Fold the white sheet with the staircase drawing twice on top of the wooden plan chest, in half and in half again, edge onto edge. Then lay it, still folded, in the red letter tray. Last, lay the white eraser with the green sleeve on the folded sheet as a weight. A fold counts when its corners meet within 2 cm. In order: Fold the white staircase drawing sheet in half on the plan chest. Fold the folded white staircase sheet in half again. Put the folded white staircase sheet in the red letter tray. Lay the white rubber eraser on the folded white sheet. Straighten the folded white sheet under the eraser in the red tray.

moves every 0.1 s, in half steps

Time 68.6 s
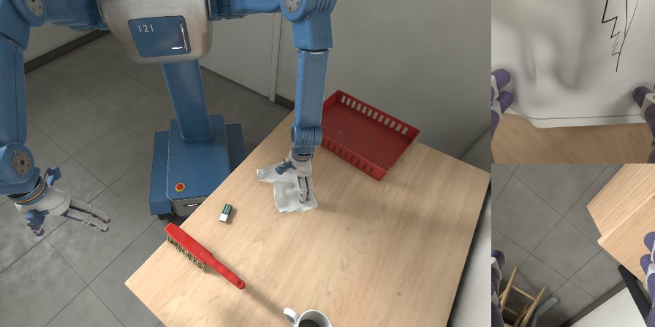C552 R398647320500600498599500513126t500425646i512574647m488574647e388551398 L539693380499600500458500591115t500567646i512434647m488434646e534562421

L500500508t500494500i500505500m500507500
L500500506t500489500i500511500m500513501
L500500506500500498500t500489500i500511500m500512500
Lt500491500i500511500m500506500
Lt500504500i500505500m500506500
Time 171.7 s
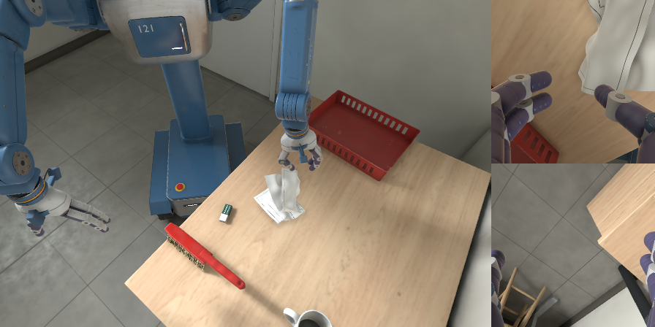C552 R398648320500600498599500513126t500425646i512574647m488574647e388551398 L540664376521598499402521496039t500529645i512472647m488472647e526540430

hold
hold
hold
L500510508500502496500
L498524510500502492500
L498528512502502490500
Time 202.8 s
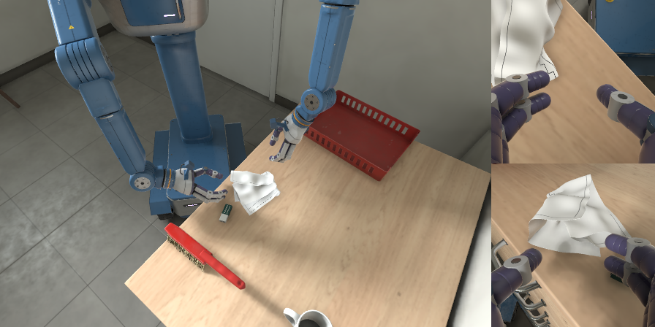C552 R478685373591541512519487403059t500461645i512538646m488538646e409586397 L522670396457590503491492599043t500531645i512470646m488471646e547542431

R530508512 L490518502500490500500
R538510515 L486524502500488498500
R540510515 L486524500500488498500
R538508513 L484524500500488500500
R536508513 L484524500498488500500
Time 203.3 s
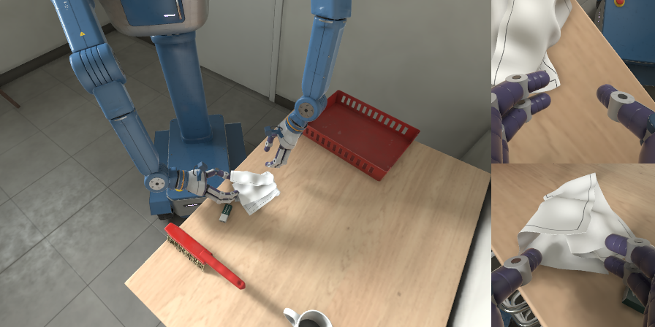C552 R488689375591541512519487403059t500461645i512538646m488538646e413592401 L518677395457590499481492598043t500531645i512470646m488471646e543546425

R534506513 L484524500498488500500
R528504514 L486524500500488500500
R516502512 L486524500500490500500
R504502510500500498500 L486524500500492500500
R498500510 L488522502498494500500
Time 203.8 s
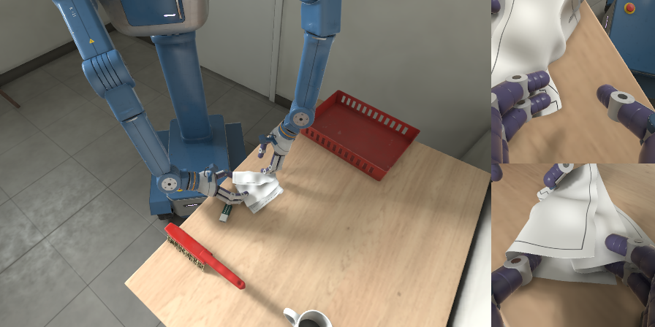C552 R494693376591540512519487403059t500461645i512538646m488538646e415599406 L514684394458591496472492596043t500531645i512470646m488471646e538551420

R496498510 L490518502498496500500
L494512502
Rt500499501
Rm500500501
hold
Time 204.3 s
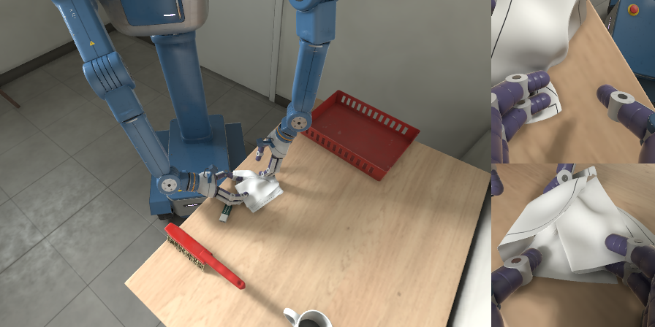C552 R494693376591540512519487403059t500462646i512538646m488538647e414601406 L512686394458590494470492595043t500531645i512470646m488471646e536553418

hold
L502500504
Rt500498500 L502508506
L502516506
L500518506
L500514504
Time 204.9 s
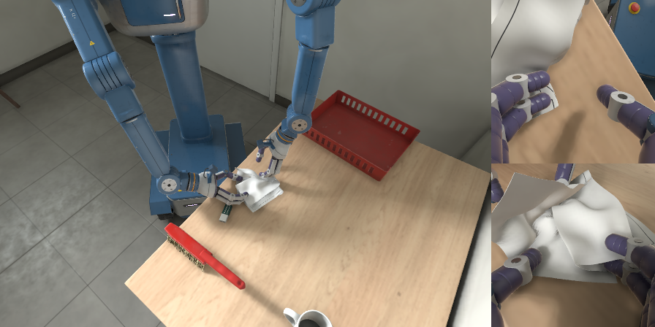C552 R494693376591540512519487403059t500461645i512538646m488537647e414601406 L513689394458590494471492595043t500531645i512471646m488471646e536556417

L500510504i500499501
Rm500501499 L502506502
L508504502500508500500
L516502504500516500500m500499501
Rm500501500 L520502506500520500500
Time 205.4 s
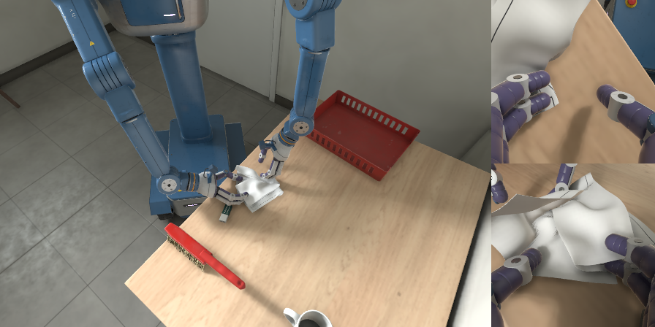C552 R494693376591540512519487403059t500461645i512538646m488538646e414601406 L515690395457590497478493597043t500531645i512471647m488470647e536557417

L520500504500520500500
L520500504502520498500m500499500
L520500504502520498500
L520500504500520500500
Rt500498501m500501501 L520498504500520500500
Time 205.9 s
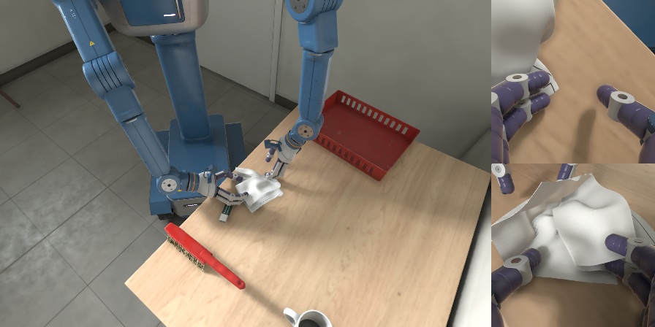C552 R494693376591540512519487403059t500461645i512538646m488538646e414601406 L520691395458590506497492600044t500531645i512470647m488470647e537559418

L522498504500520500500
L520500504500520500500
R498496512 L512500504
hold
L502498502
hold
Rt500497500
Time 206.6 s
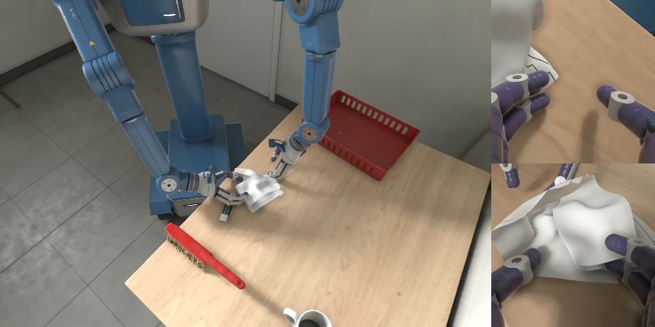C552 R494693376591540512519487403060t500461646i512538646m488538647e414601406 L523691395458590510507492599044t500531645i512470647m488470647e537560418

hold
hold
L502500502
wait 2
Lm500500499
Rm500500499
L500492502500496500500
Rt500498500 L496478502500490500500
L488472502500480500500m500500501
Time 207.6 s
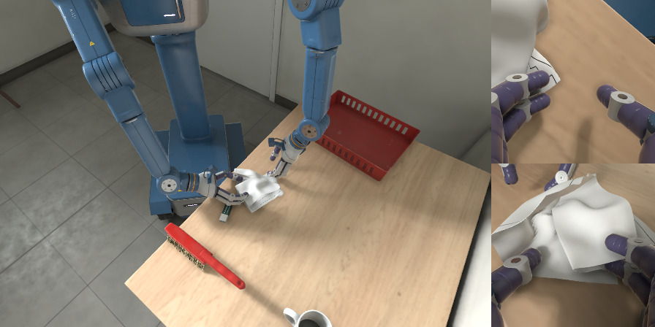C552 R494693376591540513519487403060t500461645i512538646m488538646e414601406 L522688395458590508502492600044t500531645i512470647m488471646e537558418

L476474500500470500500
L466486501500464500500
Rm500500501 L464500501500462500500
Rt500497500 L474512502500470500500
L488522504
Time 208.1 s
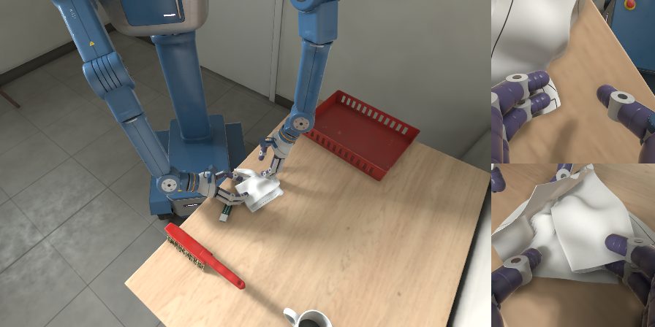C552 R494693376591540512519487403060t500461645i512538646m488538647e414601406 L514687394458591496474492596044t500531645i512470647m488470647e537554419

L498524504
L500520502
L500512502
hold
Lm500499500
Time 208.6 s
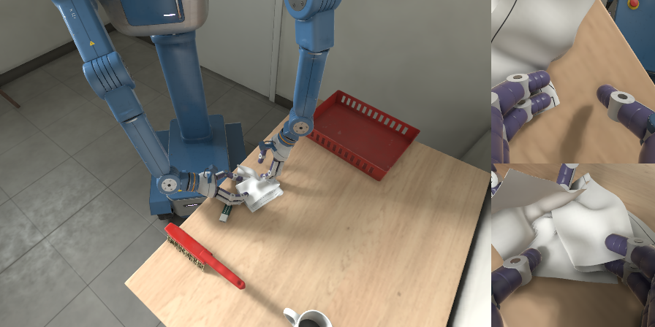C552 R494693376591540512519487403060t500461645i512538646m488538647e414601406 L514691394458590496474492596043t500531645i512471647m488471647e536558417

Li500499500
hold
L500504504
Lm500498500
L504504504500502500500
Rt500498501 L508504504500506500500
L512504506500510500500i500499500
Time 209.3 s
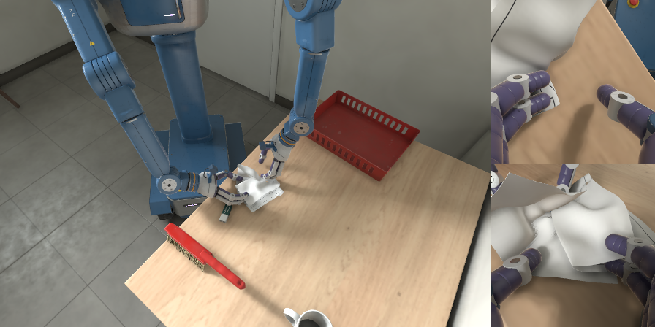C552 R494693376591540512519487403060t500461645i512538646m488538647e414601406 L514691394458590496475493597043t500531645i512471647m488471646e536558417

L514504506502512500500
L516502506502512500500i500498500m500498501
L516502504502512500500
Rt500497500m500500499 L516502504500512500500
L516502504500510498500m500498501
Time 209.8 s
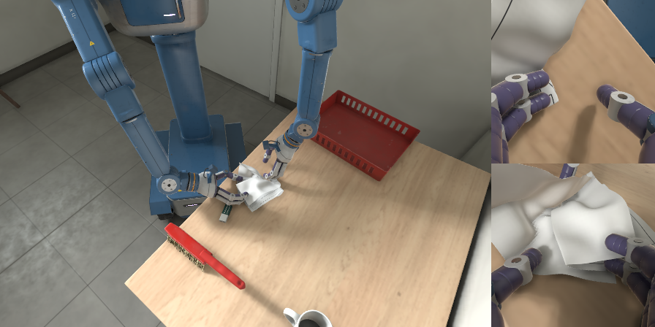C552 R494693376591540512519487403059t500461646i512538646m488538647e414601406 L518691395457590501487493599044t500531645i512470646m488470646e537559418

L512502506502508498500
L508502504
hold
hold
R498490512500500502500m500500501 L500502502i500501500
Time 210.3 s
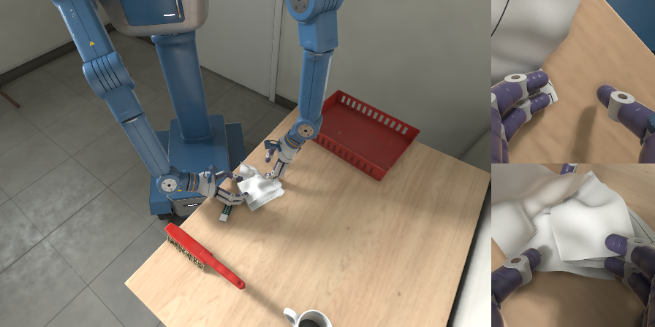C552 R494693376591540512519487403059t500461645i512538646m488538646e414601406 L519691395458591503491493599044t500531645i512469646m488470647e537559418

R498486512 L498502502
R504486512500500500500 L494502502
R508488512502502498500t500501500 L490500504
R506496512t500502500 L492500504m500497501
R500502512502500500500t500503499i500498500m500497499
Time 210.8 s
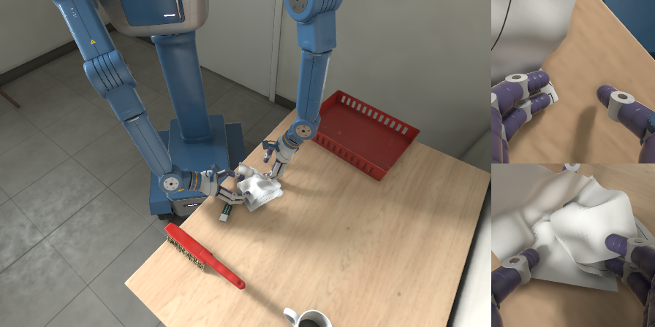C552 R496693376591540512518489402061t500460646i512538646m488538647e415600406 L517691395458591503490492599044t500531645i512470646m488470647e536559417

R496498510502500500500t500501500i500500501m500500499
Rm500501500
Ri500501500 L500502502
hold
hold
Ri500492500m500501501
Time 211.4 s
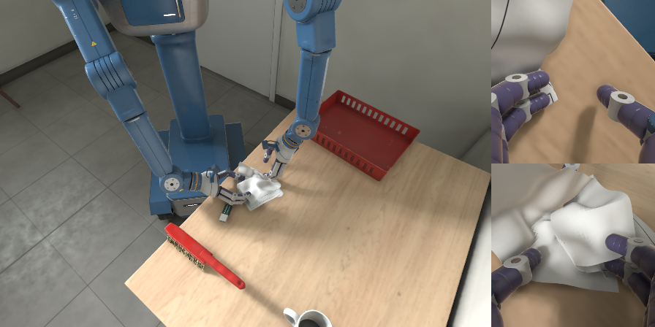C552 R496693376591540512518488402060t500461645i512538647m488538646e415602407 L517691395458591503490492599044t500531645i512470646m488470647e536559417

Ri500489502
Ri500480496
Ri500480495
Ri500480494
Ri500482492m500501501
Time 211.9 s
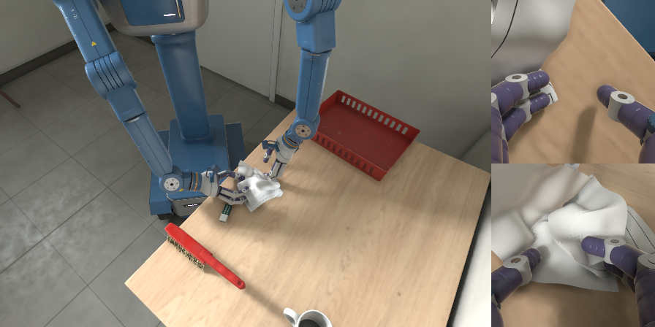C552 R496693376591540512518488402047t500461646i512513643m488537646e415601407 L517691395458591503490492599044t500531645i512470646m488470647e536559417

Ri500482491
Ri500483491
Ri500484489
Ri500485488
Ri500487488
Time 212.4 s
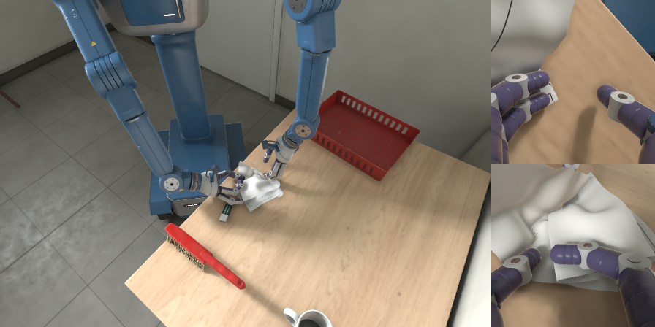C552 R496693376591540512518488402035t500461646i512488626m488537647e415601407 L517691395458591503490492599044t500531645i512470646m488470647e536559417

Ri500491489 Lm500499500
Ri500495491
Ri500497493
Ri500498493
Lt500502500i500498500m500497500
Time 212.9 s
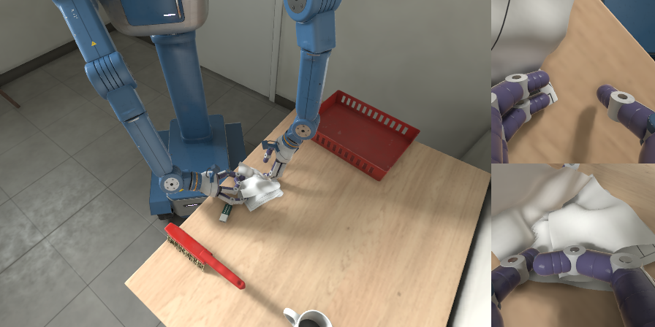C552 R496693376591540512518488402031t500460646i512480613m488537647e415601407 L517691395458591503490492599044t500531645i512470646m488470646e536559417

L510484504500498500500t500514500i500486500m500483500
L524458508498496498500t500525500i500475500m500468499
L540446495498492496500t500521500m500474499
L552448475498486492500m500487499
L557460455500484490500m500499500
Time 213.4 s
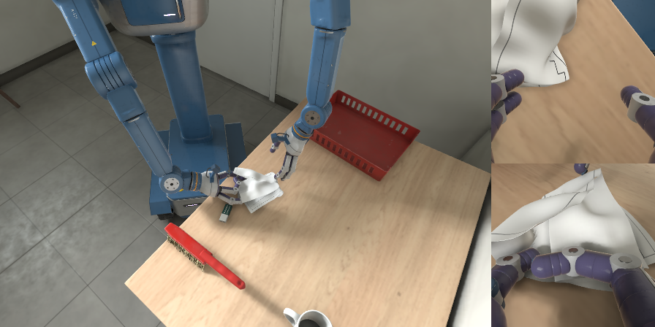C552 R496693376591540512518488402031t500460646i512480612m488537647e415601407 L526680391461592498482495598094t500555645i512446647m488442646e543550424

L557472443500484488500m500503501
L551482433502486488500
L545488427502484488500m500502500
L535496421500484490500
L523502420500486490500
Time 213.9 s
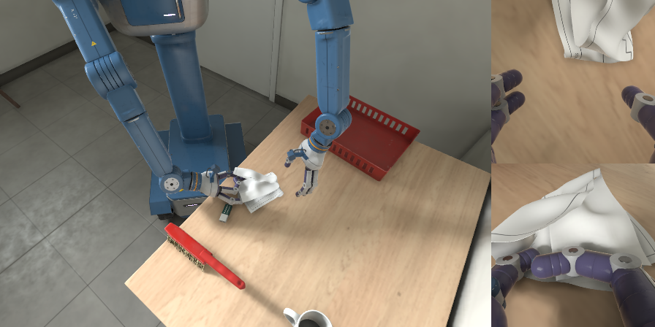C552 R496693376591540512518488402031t500460646i512480612m488537647e415601407 L538677372471595494468496595093t500556645i512445646m488445647e538551420

L515508418502488492500
L507512418502488492500
L495520428502490494500
L479530444500490496500
L469534464500492496500
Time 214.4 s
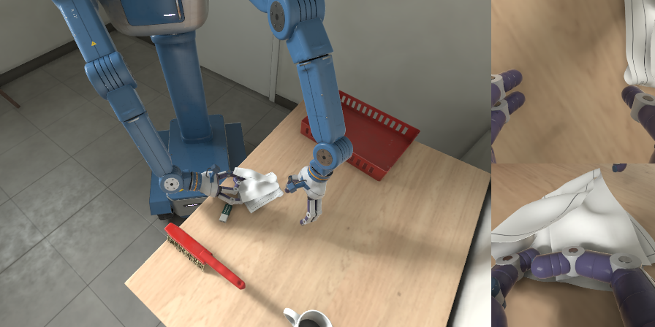C552 R496693376591540512518488402031t500460646i512480612m488537647e415601407 L536683352476597494460496591093t500556645i512445646m488445646e527566411

L468530483498494498500
L478518494
L492508502
hold
hold
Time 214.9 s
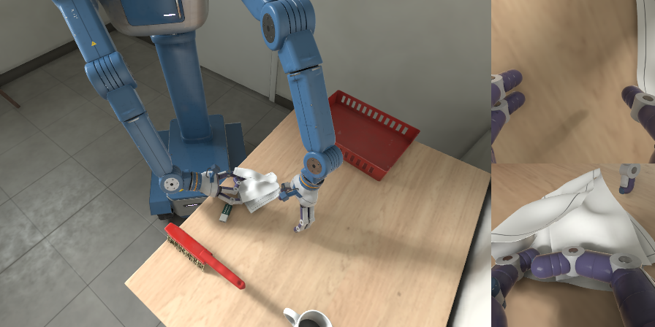C552 R496693376591540512518488402031t500460646i512480612m488537647e415601407 L532687350477597493458497591093t500556645i512445646m488445646e523571410

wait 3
L500498506
hold
hold
L492498518500494500500
L483500532500490500500
L479498538498490500500
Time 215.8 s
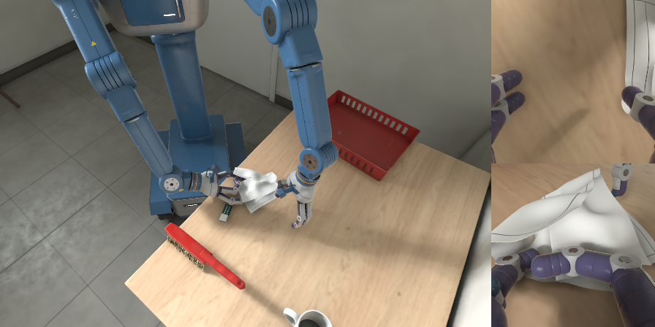C552 R496693376591540512518488402031t500460646i512480612m488537647e415601407 L530687354477597492454497589093t500556645i512445646m488445646e523567410

L481498540498490500500
L483494540496492502500
L483492540494494504500
L483492542494494504500
L483492542494496504500
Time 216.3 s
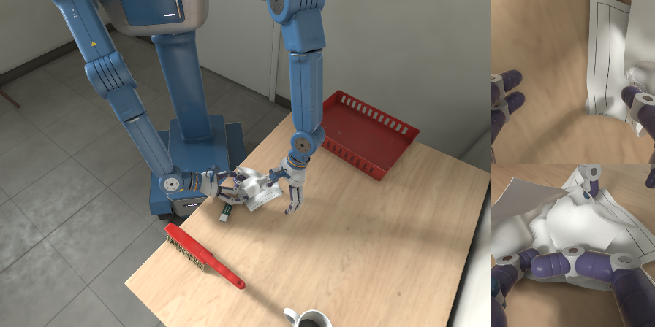C552 R496693376591539512518488402031t500460646i512480612m488537647e415601407 L525685364476596486448500585092t500555645i512445646m488445646e526557411

L483492540494496504500
L483492540492498504500t500501500
L481494542492500506500
L479496544494500506500t500502500
L477502544494498504500t500503500
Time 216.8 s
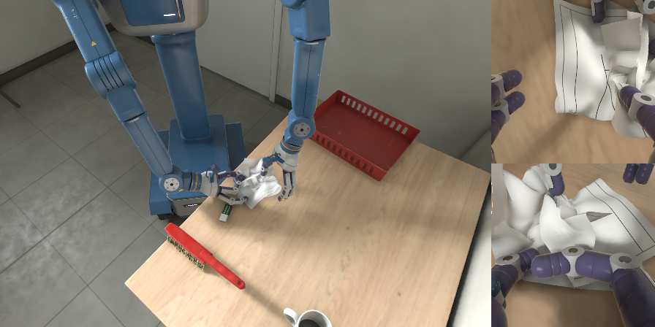C552 R496693376591540512518488402031t500460646i512480612m488537647e415601407 L520683374473594480447503585091t500553645i512445646m488445646e530551415

L477506546494498504500t500504500
R496498512 L477512546494498502500t500504500
L477514544492498502500t500503500
L479518544492498502500
L481522542492498502500
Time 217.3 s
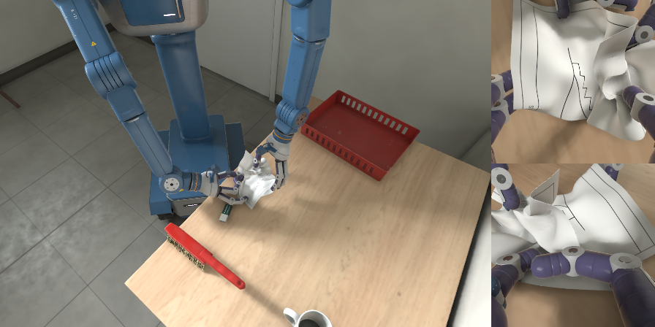C552 R496693376591539512518488402031t500461646i512480612m488537647e415602407 L515686383471592475445506583094t500557646i512445646m488445646e534551417

L483522538492500502500
L487520532492500502500
L490514524496498500500i500501500
Lm500504501
Lt500501500m500505501
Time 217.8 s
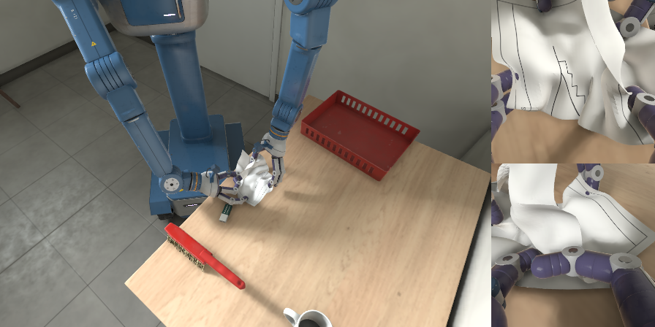C552 R496693376591539512518488402031t500460646i512480612m488537647e415602407 L513689388471591470444509582097t500557645i512443646m488442646e535555417

Lt500499500m500504501
Lt500494501i500506501m500507501
Lt500489501i500510501m500510501
Lt500486500i500512501m500513501
Lt500489500m500511501
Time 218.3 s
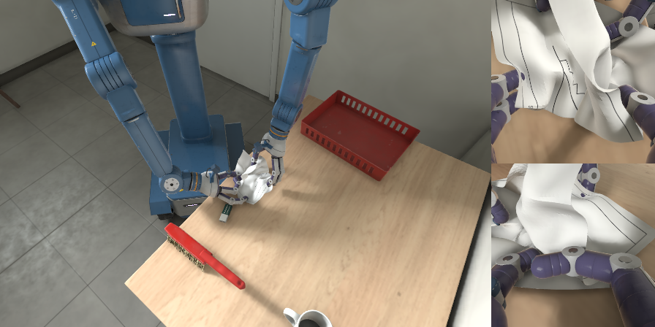C552 R496693376591539512518488402031t500460646i512480612m488537647e415602407 L513689388471591470444509582082t500548646i512449647m488448647e535555417

Lt500494500i500507500m500508501
Lt500498500i500504500m500505500
Lt500501500i500502500m500504500
Li500502500
hold
Lt500501500m500503500
Lt500502500i500501500m500502500
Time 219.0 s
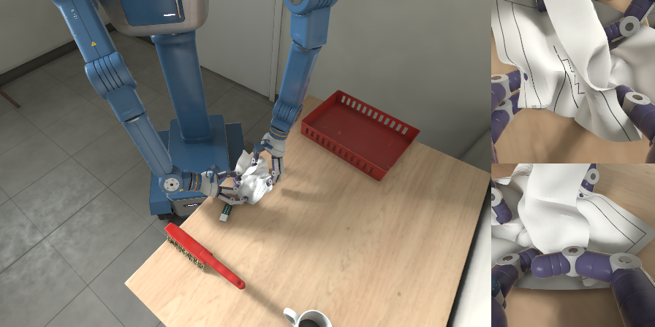C552 R496693376591539512518488402031t500460646i512480612m488537647e415602407 L513689388471591470444509582079t500547646i512451647m488450647e535555417

L498500506t500510501i500493501m500494501
L500500504t500519502i500482501m500486502
L500500502t500523501i500479500m500478500
L500498500t500523497
L502496498t500518495i500492498m500491498
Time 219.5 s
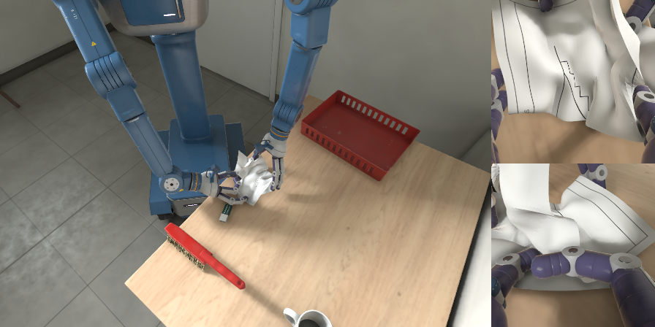C552 R496693376591539512518488402031t500460646i512480612m488537647e415602407 L513689388471591470444509582122t500568648i512430647m488428648e535555417

L502492498500502500500t500513494i500496499
L502480496506504504500t500510495
L504472496510506506500t500507496i500499500
L510468496512506508500t500499501
L512468500514508508500t500495503
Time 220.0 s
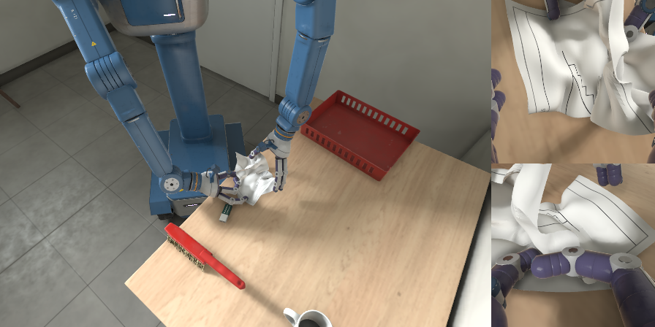C552 R496693376591539512518488402031t500461646i512480612m488537647e415602407 L515684385466591477447502585126t500581643i512426646m488426646e537550419

L516468500516508508500
L520462506516508510500
L530450514516508510500
L534452519514506506500t500499500
L532462519510504502500
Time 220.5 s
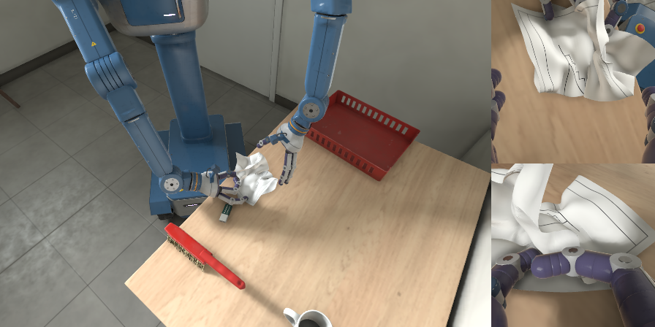C552 R496693376591539512518488402031t500461646i512480612m488537647e415602407 L521672387458590491453487587126t500576645i512426647m488426646e544543427

L520478514506502502500
L510492508
hold
hold
L502500506500502500500t500498500i500503500m500503500
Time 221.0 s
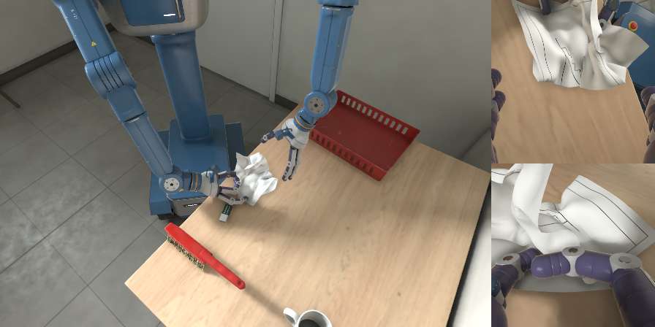C552 R496693376591539512518488402031t500461646i512480612m488537647e415602407 L523670388457590493454484588126t500575645i512426647m488426646e546542429

L502502508498502500500t500488500i500512500m500512500
L500504508498502500500t500488500i500512500m500512500
L500504508498502502500t500489500i500511500m500511500
L500502510498502502500t500493500i500511500m500511500
L502502510498502500500t500494500i500511500m500512500
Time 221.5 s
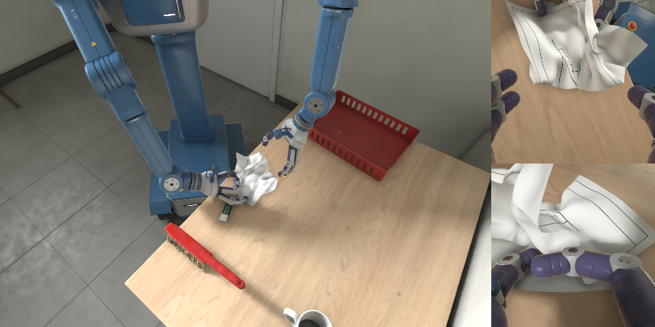C552 R496693376591539512518488402031t500461646i512480612m488537647e415602407 L522671390456589492457486589101t500560646i512442647m488442647e547543430

L502504508498504500500t500495500i500511500m500511500
L500504508498504502500t500494500i500511500m500511500
L500504508498502502500t500493500i500511500m500512500
L500504510498502502500t500492500i500511500m500512500
L500504508t500491500i500512500m500512500
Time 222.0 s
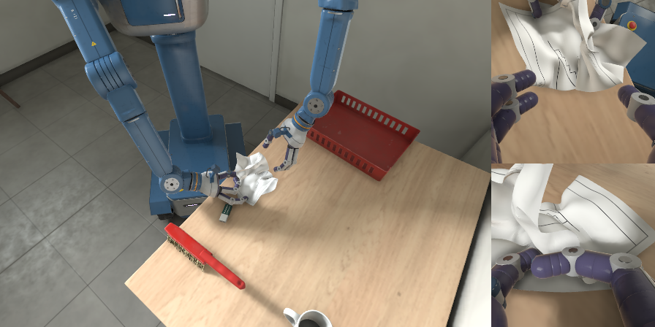C552 R496693376591539512518488402031t500461646i512480612m488537647e415602407 L521672391454588491459488591074t500551646i512459647m488460647e547544430

L500506506498500500500t500491500i500512500m500512500
L500506504t500491500i500512500m500512500
L500506506498500498500t500491500i500513500m500512500
L502506504t500488500i500506500m500506500
L502506504t500488500i500506500m500506500
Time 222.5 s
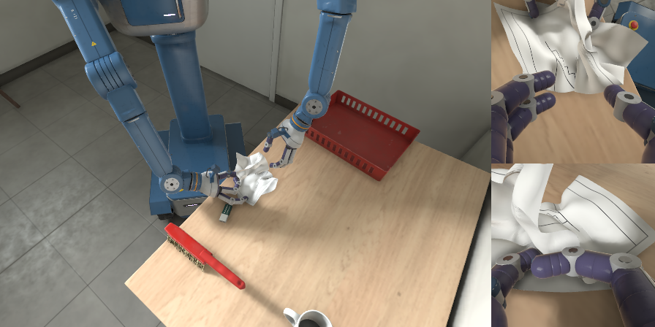C552 R496693376591539512518488402031t500461646i512480612m488537647e415602407 L520674391455588490460490591043t500536646i512476647m488476647e547545429

L500506504t500487500i500504500
L500506506498500500500t500497499i500502499m500502499
L500506504t500492498i500508498m500508498
L502506504498498498500t500495500i500501500m500501500
L502506504t500491498i500506499m500505499
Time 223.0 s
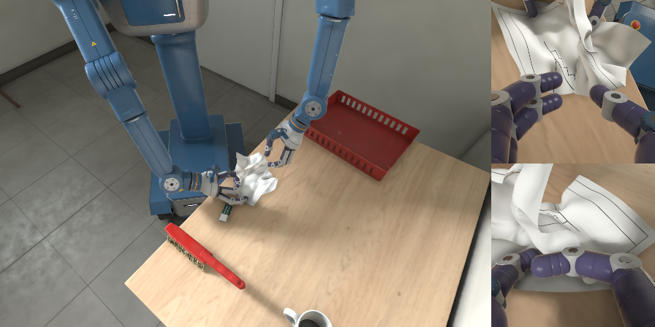C552 R496693376591539512518488402031t500461646i512480612m488537647e415602407 L519676392455589489459491591023t500523645i512482646m488483646e546546428

L500506504t500498501i500498501m500497501
L500506504498500500500
L500506504
L500506504i500498500
L500506504498500500500
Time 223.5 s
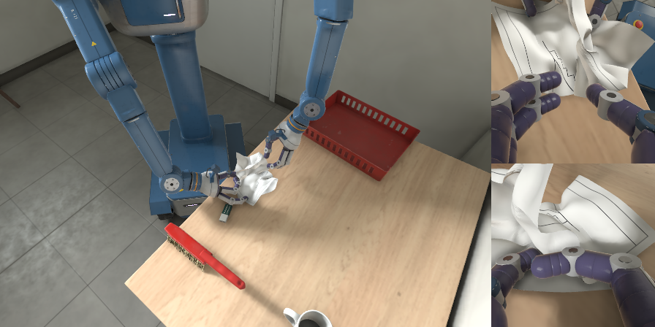C552 R496693376591539512518488402031t500461646i512480612m488537647e415602407 L519677392455588487459492591023t500521646i512481647m488480647e546548428

L500508504
L500508504
L500506502498498498500
L500506502
L500506504
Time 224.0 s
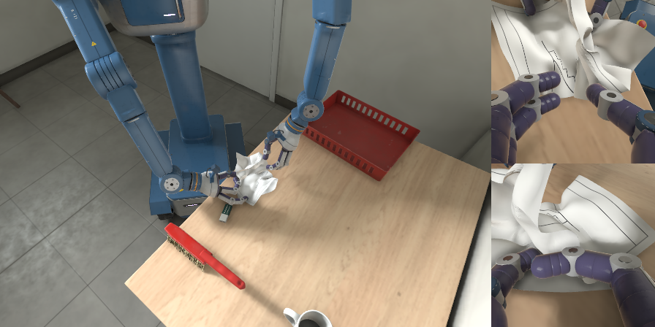C552 R496693376591539512518488402031t500461646i512480612m488537647e415602407 L518679392456589485459494591024t500521646i512480647m488480647e545549427

L500508504498500500500
L500508504
L500508504
L498506504
L498506502498500498500
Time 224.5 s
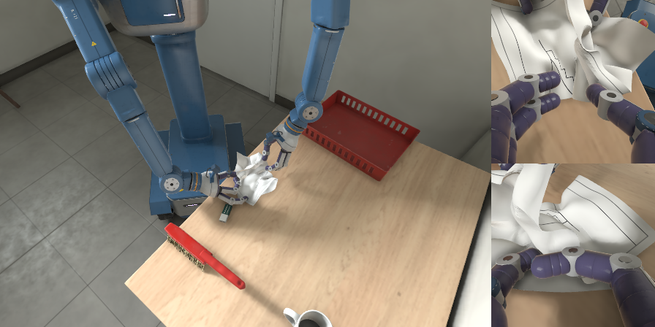C552 R496693376591539512518488402031t500461646i512480612m488537647e415602407 L517681393456588485459495591024t500521646i512480647m488480647e545550426

L498508504
L498508504498498500500
L500508504498498500500
L500506504
hold
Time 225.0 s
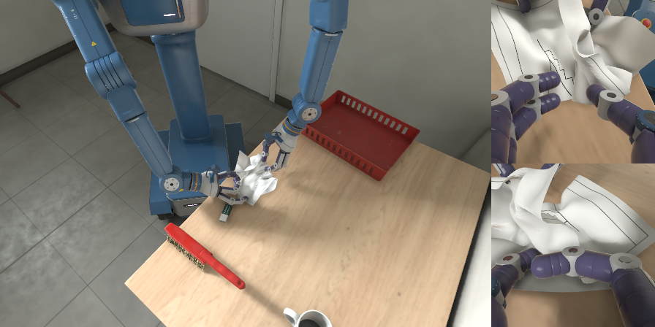C552 R496693376591539512518488402031t500461646i512480612m488537647e415602407 L517683393456588483458497591024t500521646i512480647m488480647e544551425

L500502502
hold
hold
L496502506496502498500t500506500i500495500m500494500
L490502508494504494500t500520499i500483500m500483500
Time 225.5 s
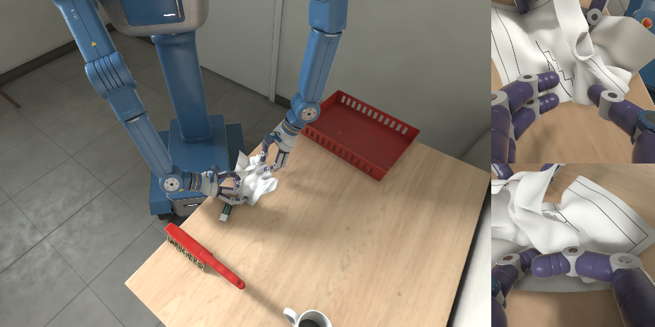C552 R496693376591539512518488402031t500461646i512480612m488537647e415602407 L516683394457589482459498591029t500524646i512478647m488477647e544552425

L488502510492504494500t500522499m500484500
L488504512492506494500t500517499
L488504512492506494500t500507500
L488504512494504494500t500498500
L492512508496502496500t500495500
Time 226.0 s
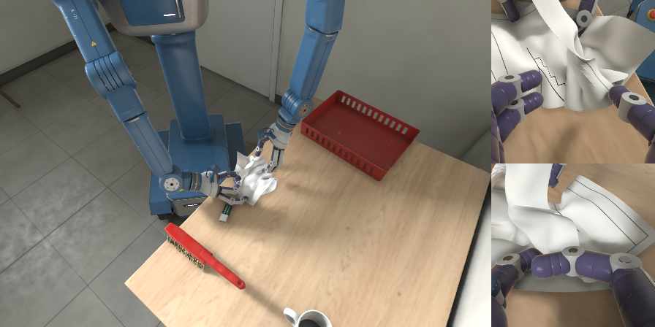C552 R496693376591539512518488402031t500461646i512480612m488537647e415602407 L513684395461590479464506593061t500542645i512463647m488463647e543551424

L496520506
L498526504
L498526504
L498524504t500498501
L500522504
